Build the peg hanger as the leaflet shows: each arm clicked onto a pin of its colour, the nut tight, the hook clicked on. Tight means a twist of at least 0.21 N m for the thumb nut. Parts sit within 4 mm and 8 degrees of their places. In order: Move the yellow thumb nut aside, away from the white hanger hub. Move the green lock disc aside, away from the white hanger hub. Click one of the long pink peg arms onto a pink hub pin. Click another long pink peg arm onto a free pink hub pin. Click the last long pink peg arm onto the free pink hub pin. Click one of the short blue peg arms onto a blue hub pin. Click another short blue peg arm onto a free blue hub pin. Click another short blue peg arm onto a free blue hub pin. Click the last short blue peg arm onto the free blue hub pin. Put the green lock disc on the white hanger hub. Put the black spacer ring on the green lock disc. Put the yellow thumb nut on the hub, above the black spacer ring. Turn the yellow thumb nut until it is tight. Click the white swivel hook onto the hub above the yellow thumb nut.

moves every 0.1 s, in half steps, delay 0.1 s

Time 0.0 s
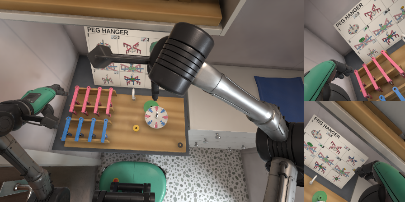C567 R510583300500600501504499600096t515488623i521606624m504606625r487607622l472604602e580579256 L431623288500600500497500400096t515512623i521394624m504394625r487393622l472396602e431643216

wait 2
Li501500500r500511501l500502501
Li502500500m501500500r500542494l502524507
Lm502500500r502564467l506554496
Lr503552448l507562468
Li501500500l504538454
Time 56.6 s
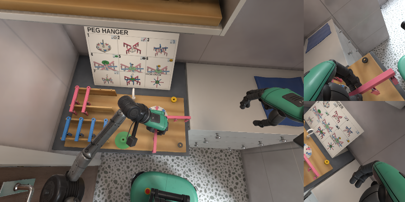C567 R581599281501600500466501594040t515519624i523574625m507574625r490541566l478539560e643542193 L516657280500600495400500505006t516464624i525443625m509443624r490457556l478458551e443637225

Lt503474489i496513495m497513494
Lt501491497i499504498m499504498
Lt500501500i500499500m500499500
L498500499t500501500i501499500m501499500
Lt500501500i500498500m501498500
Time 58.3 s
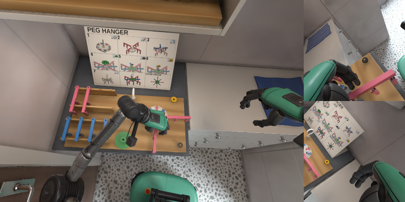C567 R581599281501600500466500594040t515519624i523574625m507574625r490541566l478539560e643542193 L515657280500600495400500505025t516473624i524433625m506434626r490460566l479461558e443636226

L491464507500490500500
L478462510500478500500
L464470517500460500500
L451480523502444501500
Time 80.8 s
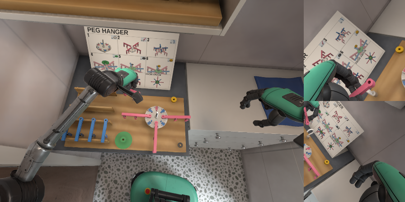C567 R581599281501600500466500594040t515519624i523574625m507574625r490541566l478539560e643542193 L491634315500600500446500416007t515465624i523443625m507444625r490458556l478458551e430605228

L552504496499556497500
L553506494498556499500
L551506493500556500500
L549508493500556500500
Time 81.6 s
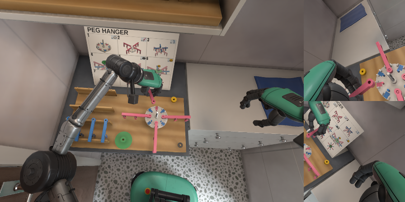C567 R581599281501600500466500594040t515519624i523574625m507574625r490541566l478539560e643541193 L511638313500600500401500483007t515465624i523443625m507444625r490457556l478458551e445611244

L533536494500534500500
L525550498500522500500
L517562496500512500500
L508556497500506500500
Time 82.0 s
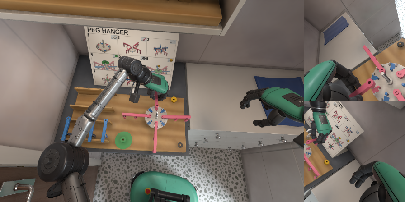C567 R581599281501600500466500594040t515519624i523574625m507574625r490541566l478539560e643542193 L516649313500600499400500502007t515465624i523443625m507444625r490457556l478458551e451615247

L501540498500504500500
L498520499
hold
hold
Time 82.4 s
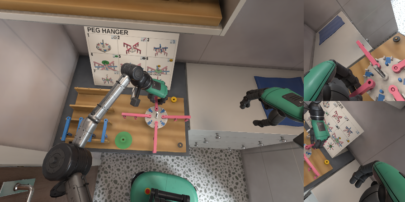C567 R581599281501600500466500594040t515519624i523574625m507574625r490541566l478539560e643542193 L517654313500600499400500503007t515465624i523443625m507444625r490457556l478458551e451617246

hold
L504496500507506499500
L507496499513512499500
L505500498
L501504498
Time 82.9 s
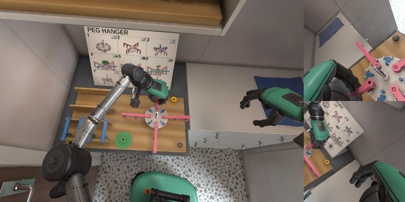C567 R581599281501600500466501594040t515519624i523574625m507574625r490541566l478539560e643542193 L518654313501600505400500508007t515465624i523443625m507444625r490457556l478458551e450617246

L498508499500502500500
L498510499m498510495
L500508500
L500508500
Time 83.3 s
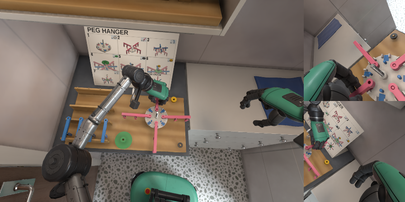C567 R581599281501600500466500594040t515519624i523574625m507574625r490541566l478539560e643542193 L517656313501600505400500510007t515465624i523443625m506444625r490457556l478458551e451617246

hold
hold
hold
L501502498502502501500t503472487i498514494m500514492
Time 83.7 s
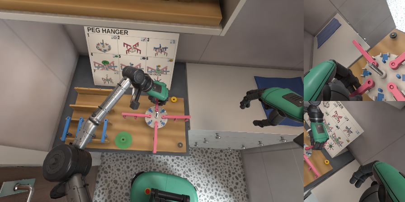C567 R581599281501600500466500594040t515519624i523574625m507574625r490541566l478539560e643542193 L517656313501600505400500509007t515465624i523443625m505444625r490457556l478458551e451618246

L501504498504502500500t504468485i498516493m500516491
L502504496513502499500t504467484i497517492m499518490
L500502496522502499500i496516493
L501502494527500498500i496516493m501517491
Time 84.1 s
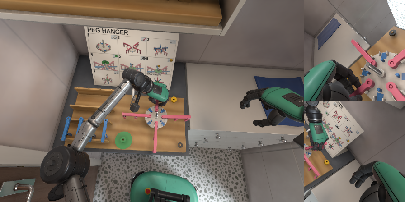C567 R581599281501600500466500594040t515519624i523574625m507574625r490541566l478539560e643542193 L518657312501599515401499511006t514465624i523444625m504445625r490457556l478458551e448618243

L501504494531500498500
L501504494529500497500
L500504496524500499500m498518489
L500504496515500500500
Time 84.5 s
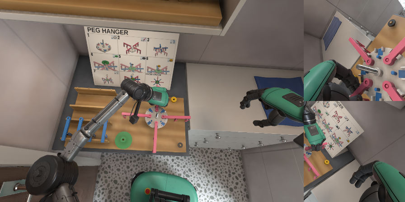C567 R581599281501600500466500594040t515519624i523574625m507574625r490541566l478539560e643542193 L518657312502594534401498510006t515465624i523444625m507444626r490457556l478458551e441618237

L498504499
L498502504487502501500e512494514
L499500506471500503500
L501498509464500502500
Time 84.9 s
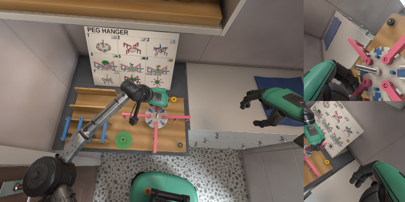C567 R581599281501600500466500594040t515519624i523574625m507574625r490541566l478539560e643541193 L518657312501596527401499510006t515465624i523444625m505445625r490457556l478458551e443618239

L501498507469500502500
L500498504482500501500
hold
hold
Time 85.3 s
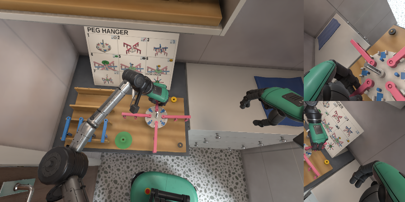C567 R581599281501600500466501594040t515519624i523574625m507574625r490541566l478539560e643541193 L518657313501599512401500511006t515465624i523444625m505445625r490457556l478458551e448618244

hold
L500498500
hold
Lt503474489i498512495m500513493
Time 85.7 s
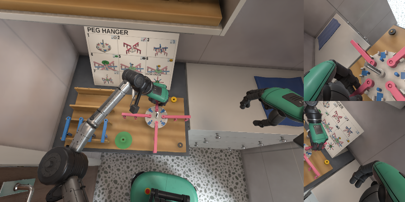C567 R581599281501600500466501594040t515519624i523574625m507574625r490541566l478539560e643541193 L518657312501599512401500511006t515465624i523444625m505445625r490457556l478458551e448618244

Lt501491497i499504498m500504498
Lt500501500i500499500m500499500
Lt500501500i500499500m500499500
Lt500501500i500498500m500498500
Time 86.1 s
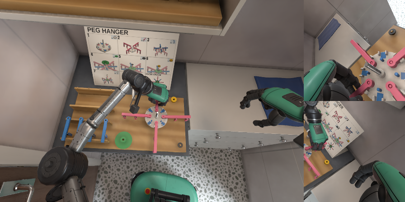C567 R581599281501600500466500594040t515519624i523574625m507574625r490541566l478539560e643541193 L518657312501599512401500511010t515468624i523442625m505443625r490457556l478458551e448618244

Lt500501500i500498500m500498500
Lt500505500i500494500m500493500r500501501l500501501
Lt500507500i500493500m501491500r500500503
Lt500505500r500501504l501502505
Lt500502500i501497500r500503504l500501504
